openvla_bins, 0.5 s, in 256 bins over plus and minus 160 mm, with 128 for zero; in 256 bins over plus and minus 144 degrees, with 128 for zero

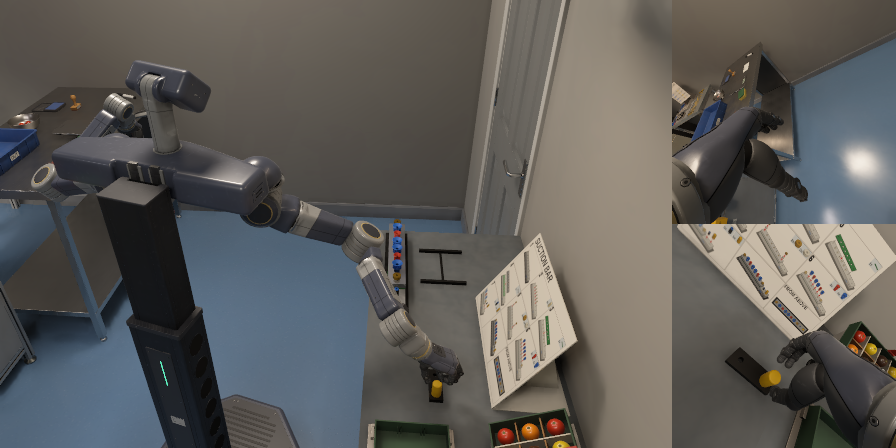R 260 392 1371, 3 83 56, 100 -6 5, 37, tips 15 21 124, 24 73 126, 6 73 126, -10 40 66, -22 39 59. L -683 -255 1888, 2 83 56, 25 54 -81, 96, tips 15 12 123, 21 -106 124, 4 -106 125, -13 -107 122, -28 -104 102. Base. Camera 2023, -2 -83 -56

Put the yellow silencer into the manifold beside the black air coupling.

127 144 140 128 128 128 97 128 128 128 128 128 128 128 128 128 128 128 128 128 128 128 128 128 128 128 128 128 255 128 128 128 128 128 128 128 128 128 128 128 128 128 128 128 128 128 128
